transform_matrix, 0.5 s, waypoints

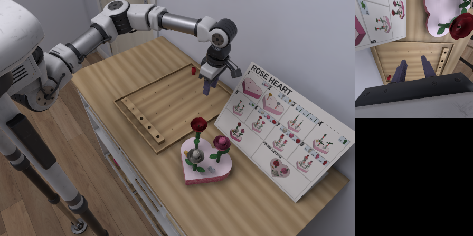R 636 -369 227, 1 9 -100, -100 9 0, 38. Base. Camera 3 -637 858, 55 35 -76, 54 -84 0
matrix: -0.087 -0.996 0.008 0.636 -0.992 0.088 0.087 -0.369 -0.088 0.000 -0.996 0.227; gripper: 0.038
base: 0.000 0.000 0.000

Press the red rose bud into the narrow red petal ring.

matrix: -0.616 -0.781 0.106 0.750 -0.770 0.625 0.132 -0.273 -0.169 0.000 -0.986 0.159
